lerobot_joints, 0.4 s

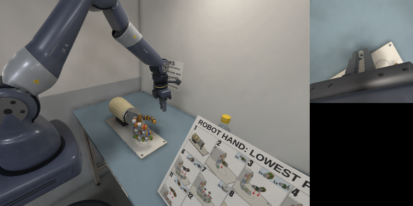R joints 2 48 80 -4 43 20, 589 -27 141, 14 -5 -99, -33 -95 0, 14. Torso joints 577. Base. Camera 121 -472 500, 60 66 -46, 75 -66 3
{"j1.pos": 1.9, "j2.pos": 48.5, "j3.pos": 80.3, "j4.pos": -3.7, "j5.pos": 42.8, "j6.pos": 19.7, "grip.pos": 13, "t1.pos": 577.1, "forward.pos": 0.0, "left.pos": 0.0, "turn_left.pos": 0.0}

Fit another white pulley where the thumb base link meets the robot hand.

{"j1.pos": -1.0, "j2.pos": 34.6, "j3.pos": 99.5, "j4.pos": -4.6, "j5.pos": 38.2, "j6.pos": 23.5, "grip.pos": 0, "t1.pos": 577.0, "forward.pos": -0.1, "left.pos": 0.0, "turn_left.pos": 0.0}
